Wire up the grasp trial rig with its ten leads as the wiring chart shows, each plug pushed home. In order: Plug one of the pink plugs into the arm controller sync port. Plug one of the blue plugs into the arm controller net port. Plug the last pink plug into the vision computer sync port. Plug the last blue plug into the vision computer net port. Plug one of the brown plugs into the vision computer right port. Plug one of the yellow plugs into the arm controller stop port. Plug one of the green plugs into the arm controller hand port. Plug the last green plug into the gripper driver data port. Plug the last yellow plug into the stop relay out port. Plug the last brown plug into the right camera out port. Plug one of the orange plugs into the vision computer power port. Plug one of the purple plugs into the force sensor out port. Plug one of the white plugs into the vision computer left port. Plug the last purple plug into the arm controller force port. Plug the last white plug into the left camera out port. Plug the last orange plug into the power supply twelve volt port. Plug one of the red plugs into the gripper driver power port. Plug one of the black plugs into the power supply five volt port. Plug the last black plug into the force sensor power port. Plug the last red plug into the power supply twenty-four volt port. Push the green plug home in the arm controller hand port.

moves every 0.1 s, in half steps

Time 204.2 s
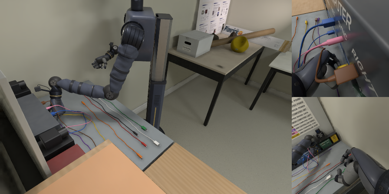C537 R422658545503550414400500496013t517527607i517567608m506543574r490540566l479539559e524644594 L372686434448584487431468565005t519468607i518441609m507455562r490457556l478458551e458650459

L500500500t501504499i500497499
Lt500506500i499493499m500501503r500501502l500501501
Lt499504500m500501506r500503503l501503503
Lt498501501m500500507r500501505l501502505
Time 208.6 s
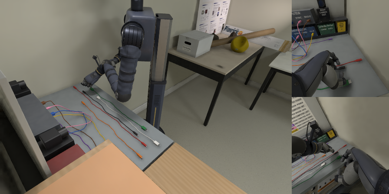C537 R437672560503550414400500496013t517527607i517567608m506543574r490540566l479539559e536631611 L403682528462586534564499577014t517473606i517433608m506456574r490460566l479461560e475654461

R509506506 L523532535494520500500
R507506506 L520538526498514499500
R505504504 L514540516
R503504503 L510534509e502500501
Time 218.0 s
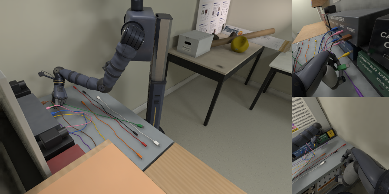C537 R438673561503550414400500496013t517527607i517567608m506543574r490540566l479539559e537629611 L370680454468589467439507579005t517468606i518440608m506456567r490458560l479459553e447645470

L488508459499482498500
L499506458498484499500
L514506458500488500500
L524502459500492500500
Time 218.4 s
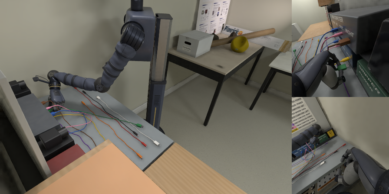C537 R438673561503550414400500496013t517527607i517567608m506543574r490540566l479539559e537629611 L371682445473589463431508572005t517468606i518440608m506456567r490458560l479459553e444644468

L530500460
L533498463500498500500
L534498466500496500500
L534502468
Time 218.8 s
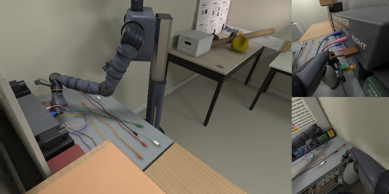C537 R438673561503550414400500496013t517527607i517567608m506543574r490540566l479539559e537629611 L378681437474589463429508570005t517468606i518440608m506456567r490458560l479459553e451647463

L532506465498498499500
L532512465498498499500
L529516471
L523518477
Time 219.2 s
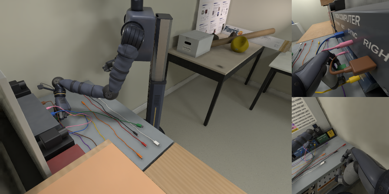C537 R438673561503550414400500496013t517527607i517567608m506543574r490540566l479539559e537629611 L385684430474589462428509569005t517468606i518440608m506456567r490458560l479459553e457649459

L517518482
L512514487
L508510492
hold
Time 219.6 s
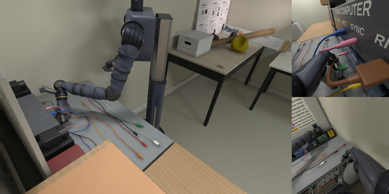C537 R438673561503550414400500496013t517527607i517567608m506543574r490540566l479539559e537629611 L387687427474589461428509569005t517468606i518440608m506456567r490458560l479459553e461650458

hold
hold
L500500500
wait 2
L501500498
L499498498499500502500
L497498497
L497500497499498504500
L497500495
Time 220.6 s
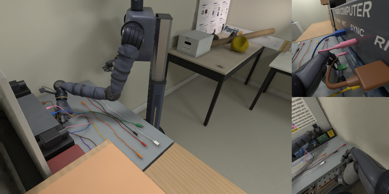C537 R438673561503550414400500496013t517527607i517567608m506543574r490540566l479539559e537629611 L387687427473588461428508569005t517468606i518440608m506456567r490458560l479459553e461650457

L497498497499498504500
L497498497
hold
L499500498
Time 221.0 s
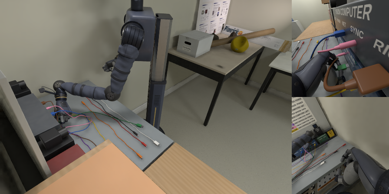C537 R438673561503550414400500496013t517527607i517567608m506543574r490540566l479539559e537629611 L386687426472587460427508568005t517468606i518440608m506456567r490458560l479459553e460650458

hold
L500500500
hold
hold
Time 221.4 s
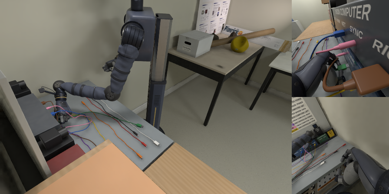C537 R438673561503550414400500496013t517527607i517567608m506543574r490540566l479539559e537629611 L386687426472587460427508568005t517468606i518440608m506456567r490458560l479459553e460650457

L500498500498502501500
L501498498
L499498498498502501500
L499498498
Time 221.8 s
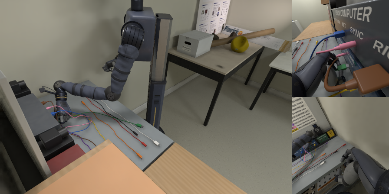C537 R438673561503550414400500496013t517527607i517567608m506543574r490540566l479539559e537629611 L386686426471586459428508569005t517468606i518440608m506456567r490458560l479459553e461650457

hold
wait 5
L498500499
L496500499
L497500497
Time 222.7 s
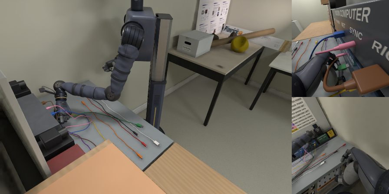C537 R438673561503550414400500496013t517527607i517567608m506543574r490540566l479539559e537629611 L385686425470586459428508569005t517468606i518440608m506456567r490458560l479459553e460650457

L497500497
L497500497498500499500
hold
L497498497
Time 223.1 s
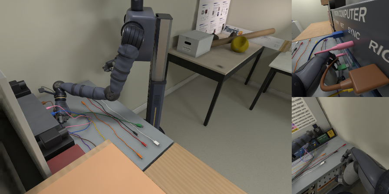C537 R438673561503550414400500496013t517527607i517567608m506543574r490540566l479539559e537629611 L385686425471586458428509569005t517468606i518440608m506456567r490458560l479459553e460650457

hold
L497500495t501498499
L495500495t501497499i501505498r499500499
L500500500t501496499i501506498m500499499r499500498l500500499
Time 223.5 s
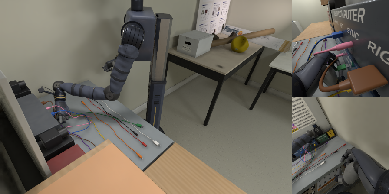C537 R438673561503550414400500496013t517527607i517567608m506543574r490540566l479539559e537629611 L384686425471586458428509569005t517468606i518440608m506456567r490458560l479459553e459650457

Lt501496498m500499498r500499497l500499498
Li501507497m500500497
Lt500495498m500500498r500499498
hold
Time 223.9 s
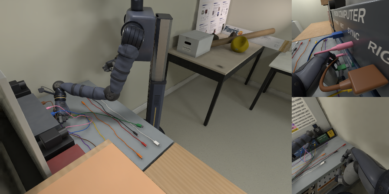C537 R438673561503550414400500496013t517527607i517567608m506543574r490540566l479539559e537629611 L385686425471586458428509569005t518468606i518440608m506456564r490457557l478458552e460650457

hold
Lt500496498i501506497m500500499
Lt500495498i501507497
L499500498t500494497i501508496
hold
Lt501493497i502509496
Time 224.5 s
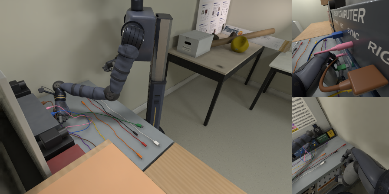C537 R438673561503550414400500496013t517527607i517567608m506543574r490540566l479539559e537629611 L385686425471586458428509569005t517468606i518440608m506455563r490457556l478458551e459650457

Lt501491496i502510495
L499500498t501490495i502511494
Lt501488494i502513493
Lt502487493i503514492l500500499
L497500497t502486492i503515491
hold
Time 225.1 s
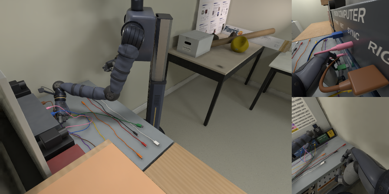C537 R438673561503550414400500496013t517527607i517567608m506543574r490540566l479539559e537629611 L385686425471586458428509569004t518467606i521440609m506455563r490457556l478458551e459650457

L495500495t501486493
hold
hold
hold
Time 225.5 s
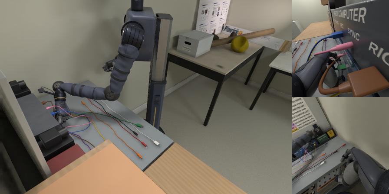C537 R438673561503550414400500496013t517527607i517567608m506543574r490540566l479539559e537629611 L385686424471586458428509568004t517467606i521440609m506455563r490457556l478458551e459650457

hold
hold
L493500496
L491500495
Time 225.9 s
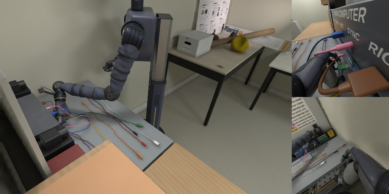C537 R438673561503550414400500496013t517527607i517567608m506543574r490540566l479539559e537629611 L385686424471586458427509568004t517466606i521440609m506455563r490457556l478458551e459650457

hold
L489498493
hold
L490500491
L490500491
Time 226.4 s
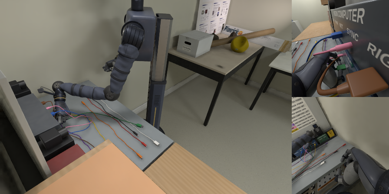C537 R438673561503550414400500496013t517527607i517567608m506543574r490540566l479539559e537629611 L384686424471586458428509568004t516466605i521440609m506455563r490457556l478458551e459650457

hold
L488500491
L486500490
hold
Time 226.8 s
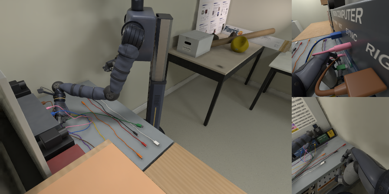C537 R438673561503550414400500496013t517527607i517567608m506543574r490540566l479539559e537629611 L384686423471586458428509568004t515466605i521440609m506455563r490457556l478458551e459649457

L488500492
L488500491
L486500490
hold
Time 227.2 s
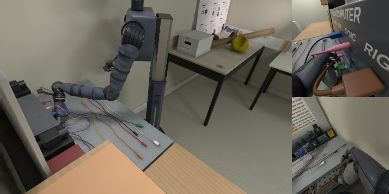C537 R438673561503550413400500496013t517527607i517567608m506543574r490540566l479539559e537629611 L384687423471586458428509568004t515466605i521440609m506455563r490457556l478458551e458649456

L486500490
L486500490
L486498490
L489498489
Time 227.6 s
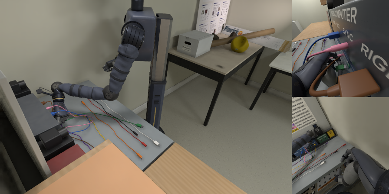C537 R438673561503550414400500496013t517527607i517567608m506543574r490540566l479539559e537629611 L383686423471586458428509568004t515466606i521440609m506455563r490457556l478458551e458649456

L487498488
hold
L487498488
hold
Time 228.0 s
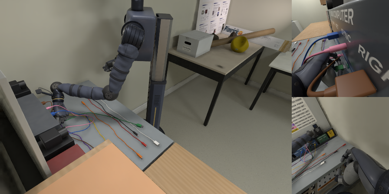C537 R438673561503550413400500496013t517527607i517567608m506543574r490540566l479539559e537629611 L383686422471586458428509568004t514466606i521440609m506455563r490457556l478458551e457649456

hold
L488500491
L491500494t504489495i499514493m500499500
L495498496t504491496i499513494
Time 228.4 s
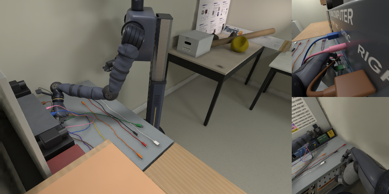C537 R438673561503550413400500496013t517527607i517567608m506543574r490540566l479539559e537629611 L382686422471586458428509568004t514466606i520440609m506455563r490457556l478458551e457649456

L497500497t504492496i500512494
L500502500i502511494
L501500502t503495498i501507496m500501502r500501502l500501501
L501500502t502501500i499500498m500502507r500502506l501501503
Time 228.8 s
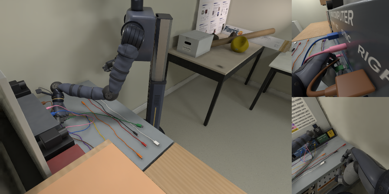C537 R438673561503550414400500496013t517527607i517567608m506543574r490540566l479539559e537629611 L382686422470586458428509569005t516467607i518440609m506455563r490457556l478459551e458649456

L503500503t501505500i499494499m500500508r500502505l501502507
L507500506t501505500i499493499m500501509r500501507l500501505
L510500509t501505500m500501504l500501503
L509500511t501502500i500498500m500501503r500501503l500500502
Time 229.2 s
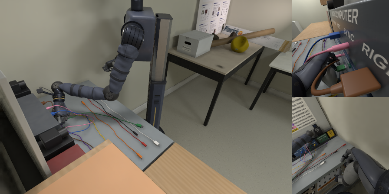C537 R438673561503550414400500496013t517527607i517567608m506543574r490540566l479539559e537629611 L384686423471586458428509569013t517473607i517434607m506457573r490459564l478460557e459649457

L510500509m500500501r500500502
L508500508r500500501l500500502
L507500506t500499500
L505500504
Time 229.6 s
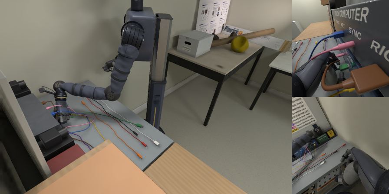C537 R438673561503550414400500496013t517527607i517567608m506543574r490540566l479539559e537629611 L385686425471586458428509569013t518473607i517433608m506457574r490460566l478461559e460650457

Li500501500
Ll501500501
hold
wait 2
L503502503
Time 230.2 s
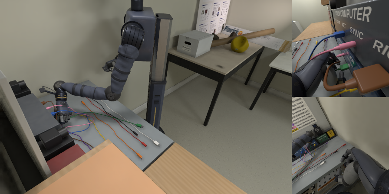C537 R438673561503550414400500496013t517527607i517567608m506543574r490540566l479539559e537629611 L386686425471586458428509569012t518472607i518434608m506457574r490460566l479461560e461650458

L507502506
L507502504
L504500501
hold
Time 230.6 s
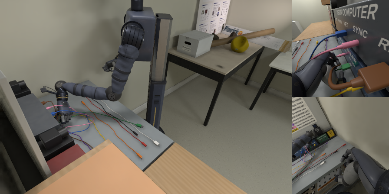C537 R438673561503550414400500496013t517527607i517567608m506543574r490540566l479539559e537629611 L387687426471586458428509569012t518472607i518434608m506457574r490460566l479461560e462651458

Lt500496500i501504500
Lt500495500i501505500
hold
Lt500500499i500505500
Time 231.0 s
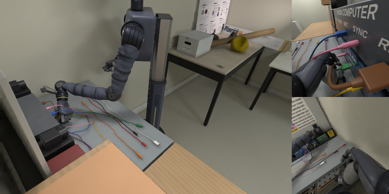C537 R438673561503550414400500496013t517527607i517567608m506543574r490540566l479539559e537629611 L387687426471586458428509569006t518469607i518438608m506457574r490460566l479461560e462651458

Lt500503499i500505500
Li500505500
Li501505500
Li501506499
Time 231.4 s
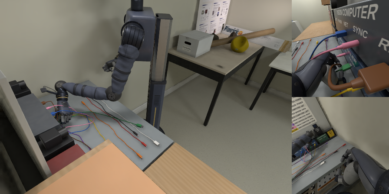C537 R438673561503550414400500496013t517527607i517567608m506543574r490540566l479539559e537629611 L387687426471586458428509569007t518472606i519443609m506457574r490460566l479461560e462651458

Li501506499
Li501506499
Li500503499
L498500499t500495499i501504497r500500499l500500499
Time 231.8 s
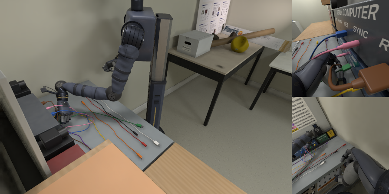C537 R438673561503550414400500496013t517527607i517567608m506543574r490540566l479539559e537629611 L387687426471586458428509569007t518472607i519445609m506457574r490460566l479461560e462651458

L496500499t500491497i501508495m500500497r500500497l500500497
Lt501488495i503512492
L497500495t501489495i503514492m500500497r500500497l501500497
L496500493t501489494i503515491m500500497r500500497l501499498
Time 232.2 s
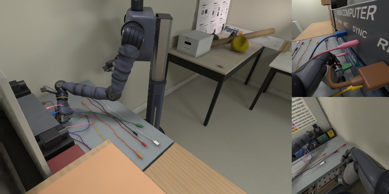C537 R438673561503550414400500496013t517527607i517567608m506543574r490540566l479539559e537629611 L387686426471586458428509569004t517469608i518444610m506457571r490460563l479461556e462651458

L494502492t501488494m500500497l501499498
Lm500500497r500500497l500500498
L492500490
L491500489i503516490m500500497r500499497l500500498
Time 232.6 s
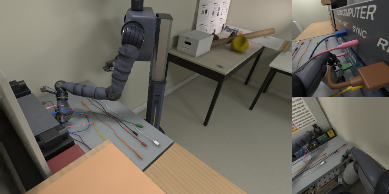C537 R438673561503550413400500496013t517527607i517567608m506543574r490540566l479539559e537629611 L387686426471586458428509569003t517468608i519443610m506457567r490460560l479460554e461651458

L491500489
L491500487
L489502487t502489493m500499498r500499498l500499498
hold
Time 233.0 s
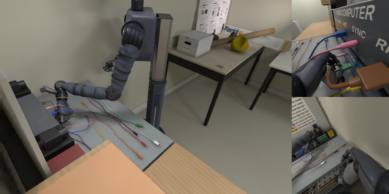C537 R438673561503550413400500496013t517527607i517567608m506543574r490540566l479539559e537629611 L386686426471586458428509569004t516468608i518443610m506456564r490458557l479459552e461650458

L489500487
L487500486m500499498r499499499l500499499
L488500484
L488502484
L486502484
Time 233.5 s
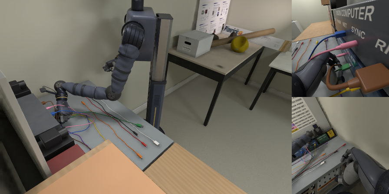C537 R438673561503550413400500496013t517527607i517567608m506543574r490540566l479539559e537629611 L386686426471586458428509569004t515468607i518443610m506455562r490458556l478458551e461650458

L484502483
L497502497500500500500
hold
hold
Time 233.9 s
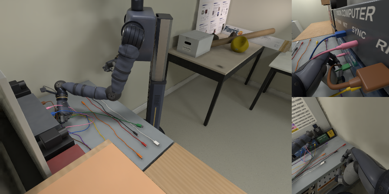C537 R438673561503550414400500496013t517527607i517567608m506543574r490540566l479539559e537629611 L386687426471586458428509569004t516468608i518443610m506455562r490458556l478458551e461651458

hold
hold
hold
L495502495t503487492i504518489r500499500
L494500492t502486492i504519488
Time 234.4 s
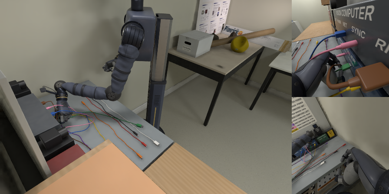C537 R438673561503550414400500496013t517527607i517567608m506543574r490540566l479539559e537629611 L386686426471586458428509569004t516468608i518443610m506455562r490457556l478458551e461650458

L492500490
L491500489
Lt503485491i504519487
hold
hold
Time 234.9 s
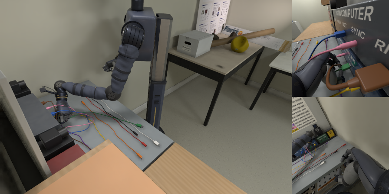C537 R438673561503550413400500496013t517527607i517567608m506543574r490540566l479539559e537629611 L386686426471586458428509569004t516468608i518443610m506455562r490457556l478458551e461650458

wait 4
L491500489
L489500487
L487500486
L485500486
hold
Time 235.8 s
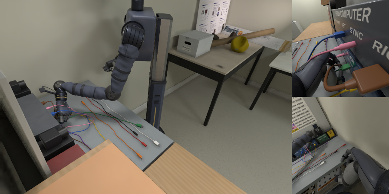C537 R438673561503550413400500496013t517527607i517567608m506543574r490540566l479539559e537629611 L386686425471586458428509569004t516468608i518443610m506455562r490457556l478458551e460650458

hold
hold
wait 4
L493502494
L497500497
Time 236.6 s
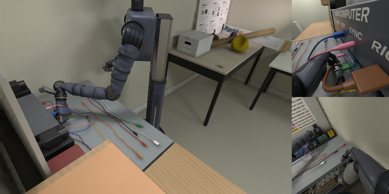C537 R438673561503550413400500496013t517527607i517567608m506543574r490540566l479539559e537629611 L386686425471586458428509569004t516468608i518443611m506455562r490457556l478458551e460650458

L499500502
L503502505
L505502505
L505500505
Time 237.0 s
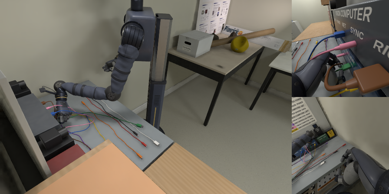C537 R438673561503550414400500496013t517527607i517567608m506543574r490540566l479539559e537629611 L386686426471586458428509569004t518468608i519443611m506455562r490457556l478458551e461650458

L505500505
hold
hold
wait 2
L500500500t500490495i502512492m500500501l500500501
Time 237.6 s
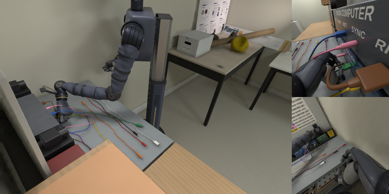C537 R438673561503550414400500496013t517527607i517567608m506543574r490540566l479539559e537629611 L386686426471586458428509569000t519465606i519449608m506455562r490457556l478458551e461651458

Lt500496498i501501497m500501505r500500503l500500503
Lt499504500i499489499m500503508r500504506l501502506
Lt499507501i498485500m500501508r501504507l501503507
Lt499509502i498485501m500500506r500502506
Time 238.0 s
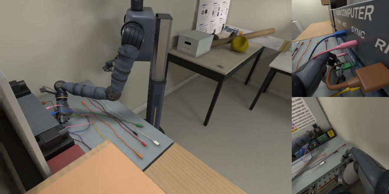C537 R438673561503550414400500496013t517527607i517567608m506543574r490540566l479539559e537629611 L386686426471586458428509569004t518468606i519440607m506457570r490460562l479460556e461651458

Lt499506501i498493501m500499505r500500504
L500498500t499502500r500500502l500500502
R499500498 L505494505i500501500r500500502
R497498497 L511488511i500501500
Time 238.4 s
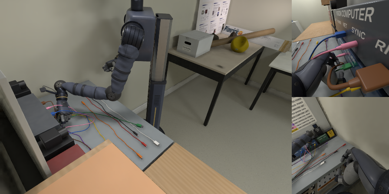C537 R438673561503550414400500496013t517527607i517567608m506543574r490540566l479539559e537630611 L387686426471586458428509569014t517473607i517433608m506456574r490460566l479461560e461651458

R497498495502502501500 L515484521500502500500
R495496495 L515480529499504502500
R494496492 L509476542501508502500
R492496492502502501500 L502474552501512502500
